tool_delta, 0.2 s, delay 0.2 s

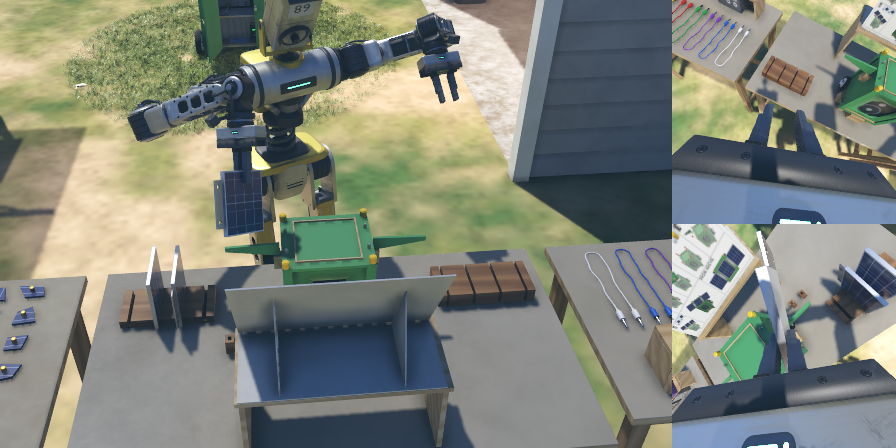R -220 939 1412, 4 84 -54, -88 29 37, 10. L 308 921 1785, 24 71 -66, -94 0 -35, 30. Base. Camera 1334, 0 61 80, 100 0 0

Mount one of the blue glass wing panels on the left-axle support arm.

R470421519523525533490 L500500500 B500500500
